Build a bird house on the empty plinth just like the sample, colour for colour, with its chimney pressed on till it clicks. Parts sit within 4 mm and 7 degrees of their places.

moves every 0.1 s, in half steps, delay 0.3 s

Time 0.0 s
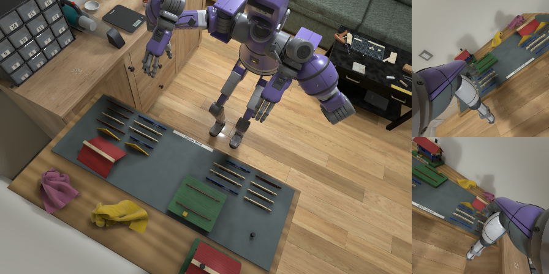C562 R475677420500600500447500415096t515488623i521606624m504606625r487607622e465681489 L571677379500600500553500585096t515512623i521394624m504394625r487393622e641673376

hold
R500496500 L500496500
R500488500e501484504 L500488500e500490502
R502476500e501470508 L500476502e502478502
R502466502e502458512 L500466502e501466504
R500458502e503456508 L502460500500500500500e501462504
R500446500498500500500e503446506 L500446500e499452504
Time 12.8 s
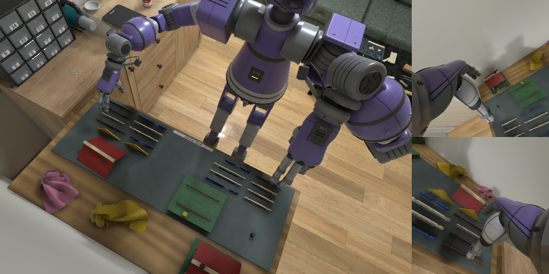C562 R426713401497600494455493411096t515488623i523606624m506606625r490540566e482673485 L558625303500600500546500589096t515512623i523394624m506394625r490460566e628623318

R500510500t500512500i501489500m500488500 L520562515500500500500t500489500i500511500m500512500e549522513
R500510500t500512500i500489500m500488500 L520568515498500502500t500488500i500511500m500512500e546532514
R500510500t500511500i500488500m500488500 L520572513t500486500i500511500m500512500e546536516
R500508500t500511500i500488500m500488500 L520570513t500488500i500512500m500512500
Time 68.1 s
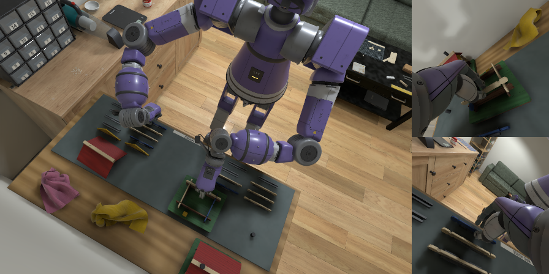C562 R464733391503600506546493589013t515532624i523561626m507561625r490540566e456660431 L520723311507599486537510592000t515461624i524449625m506446625r490457556e602680336

L500510500
L500500500
hold
hold
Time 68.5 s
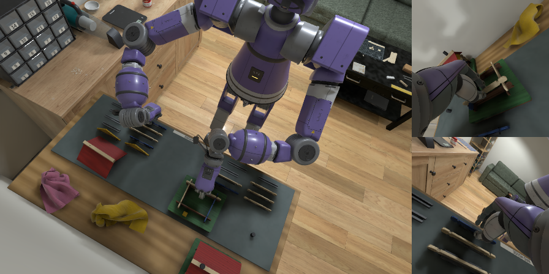C562 R464733391503600506546493589013t515532624i523561626m507561625r490540566e456660431 L520724311509599486537510593000t515462624i524449625m506446625r490457556e601680337

hold
hold
hold
L500496500
L500494500
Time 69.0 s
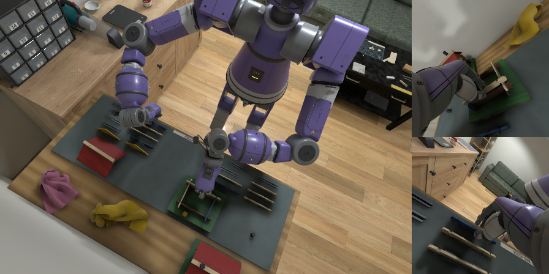C562 R464733391503600506546493589013t515532624i523561626m507561625r490540566e456660431 L520724311509599486537510593000t515462624i524449625m506446625r490457556e601680337

L500492500
L500494500
L500496500
hold
hold
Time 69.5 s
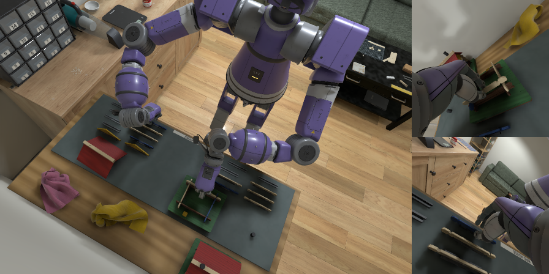C562 R464733391503600506546493589013t515532624i523561626m507561625r490540566e456660431 L520723311509599486537510592000t515462624i524449625m506446625r490457556e601680337

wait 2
L498500500498500498500
L497500504495498493500
L497502504493498491500
L497506504495500493500
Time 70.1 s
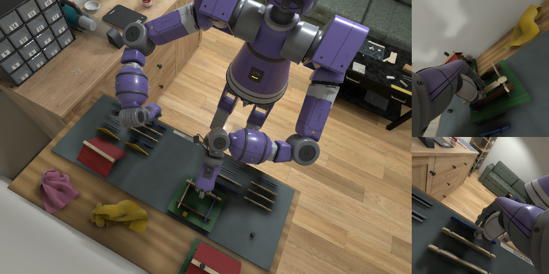C562 R464733391503600506546493589013t515532624i523561626m507561625r490540566e456660431 L520722311509599486537510592000t515462624i524449625m506446625r490457556e601680337

L500510502496500497500
L500512500
L500512500
L500510500
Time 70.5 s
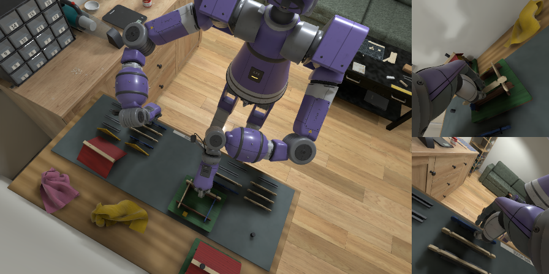C562 R464734391503600506546493589013t515532624i523561626m507561625r490540566e456660431 L520723312514598482537512592000t515462624i524449625m506446625r490457556e598680337

L502510500
L500500500
hold
hold
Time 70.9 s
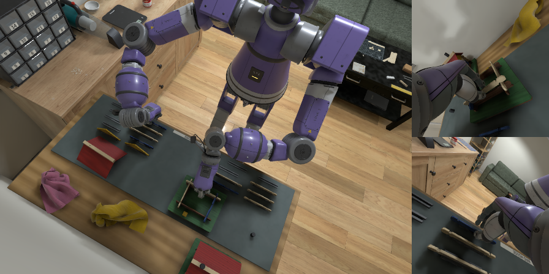C562 R464733391503600506546493589013t515532624i523561626m507561625r490540566e456660431 L520725311513597481536513592000t514462624i524449625m506446625r490457556e598680338

hold
hold
hold
L500498500498500500500
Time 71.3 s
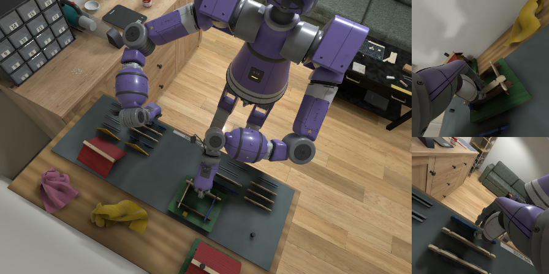C562 R464734391503600506546493589013t515532624i523561626m507561625r490540566e456660431 L520724311514597482536512592000t514462624i524449625m506446625r490457556e598681338

L500498500496500497500t504487496i497508497m500506497
L500496500497498496500
L498494502497498496500
L496494503497500494500
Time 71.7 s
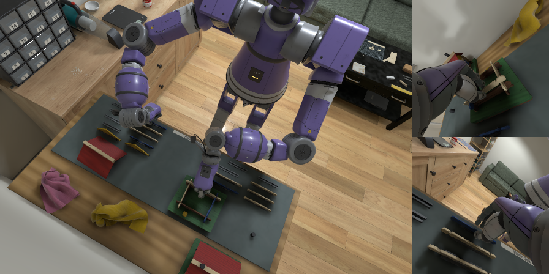C562 R464733391503600506546493589013t515532624i523561626m507561625r490540566e456660431 L520724311514597481536513592000t515462624i524449625m506446625r490457556e598680338

L496494503497500494500
L496496501497500496500
hold
L498500500
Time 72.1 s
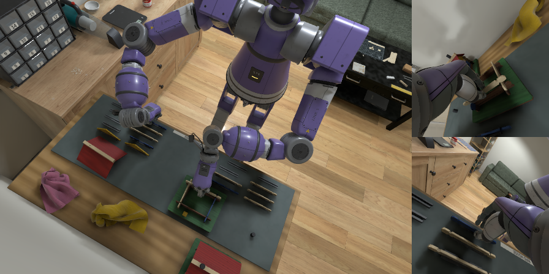C562 R464733391503600506546493589013t515532624i523561626m507561625r490540566e456660431 L519723312517596479536514592000t515462624i524449625m506446625r490457556e596680338

hold
hold
hold
hold
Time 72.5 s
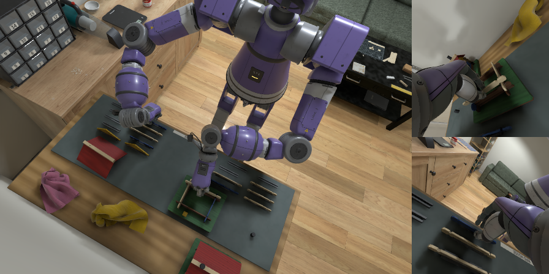C562 R464733391503600506546493589013t515532624i523561626m507561625r490540566e456660431 L519723312519596477536514592000t515462625i524449625m506446625r490457556e595680338

L500500500502500500500
L500500500504500501500
L500500500504500501500
L498500500506500501500
hold
L498500500502502500500
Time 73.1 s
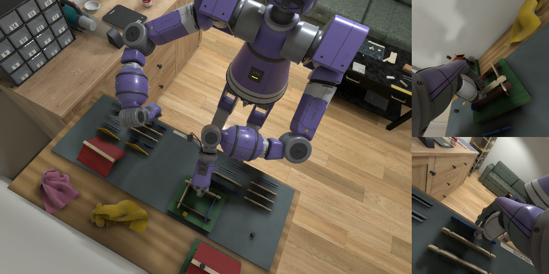C562 R464733391503600506546493589013t515532624i523561626m507561625r490540566e456660431 L519723312519596479536513592000t515462625i524449625m506446625r490457556e595680338

L498502500
L498504500
L500506500
L500506500
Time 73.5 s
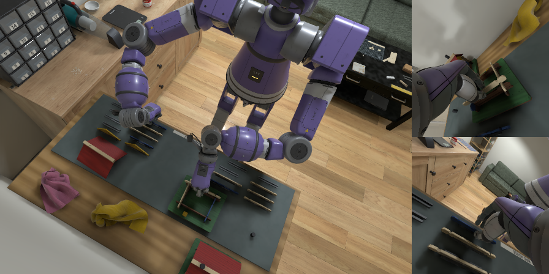C562 R464733391503600506546493589013t515532624i523561626m507561625r490540566e456660431 L518723312518597481537511592000t515462625i524449625m506446625r490457556e595680338

hold
hold
hold
hold
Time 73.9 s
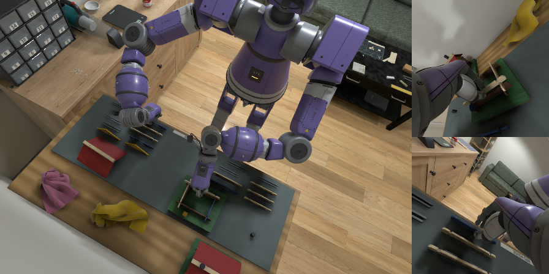C562 R464733391503600506546493589013t515532624i523561626m507561625r490540566e456660431 L518724312518597481537511592000t515462625i524449625m506446625r490457556e595680338

hold
hold
L500500500500500498500
L500502500499500496500
hold
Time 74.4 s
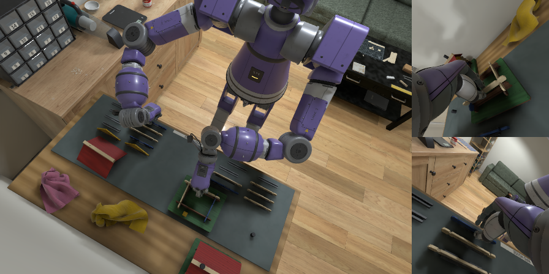C562 R464733391503600506546493589013t515532624i523561626m507561625r490540566e456660431 L518724312518597481537511592000t515462625i524449625m506446625r490457556e595680338

L502502498498500498500
hold
L504500499
L504500499
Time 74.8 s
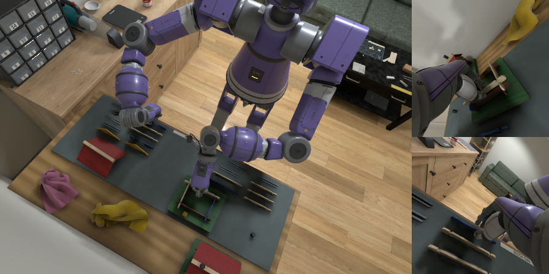C562 R464733391503600506546493589013t515532624i523561626m507561625r490540566e456660431 L518724312520596481537511592000t515462625i524449625m506446625r490457556e594680338

L504500499
L504502499
L504502499
hold
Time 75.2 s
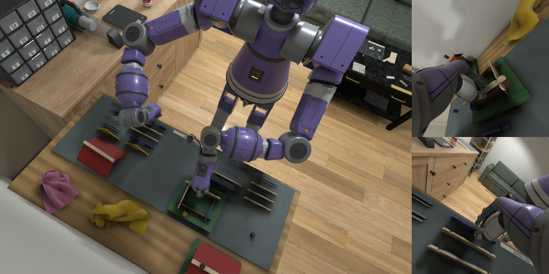C562 R464733391503600506546493589013t515532624i523561626m507561625r490540566e456660431 L519724312521596480537511592000t515462625i524449625m506446625r490457556e594680338

hold
hold
hold
hold
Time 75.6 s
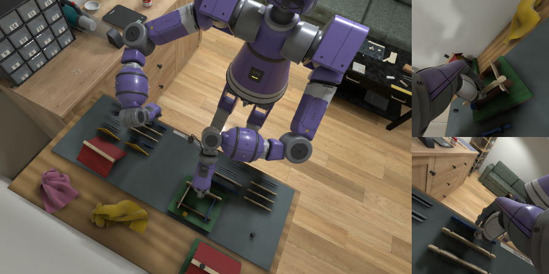C562 R464733391503600506546493589013t515532624i523561626m507561625r490540566e456660431 L520724311521596480537511592000t515462625i524449625m506446625r490457556e595680338

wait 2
L500502500502500502500m500505498
L500504500501500504500
L502506498501500504500
L502508498501500504500
hold
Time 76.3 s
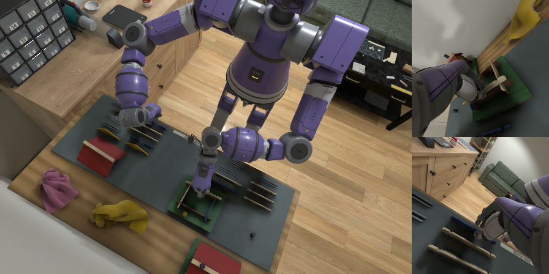C562 R464733391503600506546493589013t515532624i523561626m507561625r490540566e456660431 L520725311520596481537511592000t515462625i524449625m506446625r490457556e595680338

L500504500
hold
hold
hold
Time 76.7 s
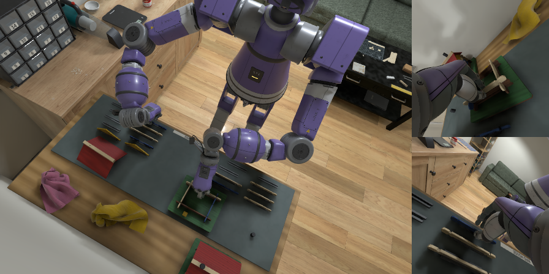C562 R464733391503600506546493589013t515532624i523561626m507561625r490540566e456660431 L520726311517597482537511592000t515462625i524449625m507446625r490457556e597681338

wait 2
R498502500 Lt502493498i499504498m500502499
R498508502 L500502500t501500500i500501500m500501500
R497514504 L500500500t500501500i500499500m500499500
R497516504t500502500i500496499m500498500 L500498500t500502500i500498500m500498500
R498514502t500505500i500494500m500496500 L500494500t500502500i500498500m500497500
R500510500500500502500m500495500 L500488500t500502500i500497500m500497500
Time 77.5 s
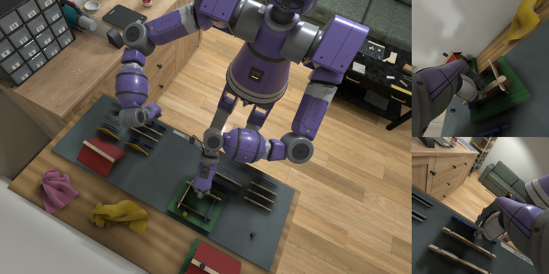C562 R464734391503600506546493589013t515532624i523561626m507561625r490540566e456661431 L520726311517597482537511592000t515462625i524448625m507446625r490457556e597681338

R500506500t500504500i500495500m500495500 L502476500t500507500i500490500m500493500r500501504
Rt500504500i500494499m500495500 L506466499t500500499i500496500m499499500r500502506
Rt500504500i500495500m500495500 L518462500502502502500t500501500i500496500m499498500r500502507e519486482
Rt500502499i500498499m500499499 L536466505r500501505
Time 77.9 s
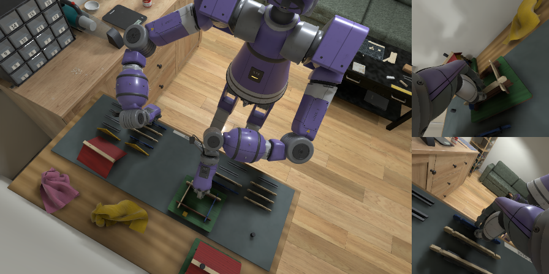C562 R464737392503600506546493589005t515536624i524556626m507557625r490540566e456662431 L520725311517597482537511592006t515465625i524446626m507443625r490457556e597680338

Rt501507497i499496498m499497498r500500499 L561480508503502504500r500500504
Rt502512496i498494497m499495497r500500497 L582496509505504507500
R500496498t502514495i498495497 L599514511507504509500
R503488496500502500500i499496497r500500497 L609524513507506509500e632492510
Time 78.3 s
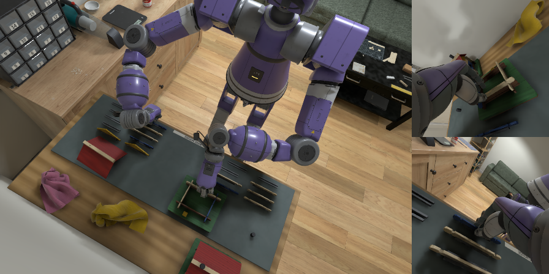C562 R464737392503600506546494589001t515538625i524554627m507554626r490540566e456662431 L524717312516597482538511592013t515468625i524440626m506440625r490460563e601678335

R506478489500510500500r500500497 L613526513507506509500e635480514
R509472479500520500500i499494496 L615528512507506509500e638468523
R517468466500532498500t502511496r500500497 L615530514509504509500e635456530
R525466453500544500500 L611526513507504509500
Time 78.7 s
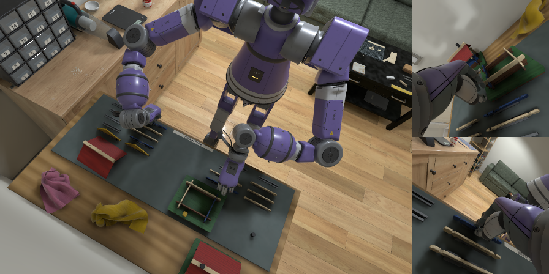C562 R464736392503600506546494588000t515538624i524553626m506553625r490540563e456661431 L543719314509598485540510591014t515468625i524439626m506439625r490459566e624679336

R530468440500554500500r500501497 L605530512507504509500
R533472434500560498500 L589532510507504509500
R534474430500566498500 L568532507505504507500
R534474430500566500500r500501499 L546530504
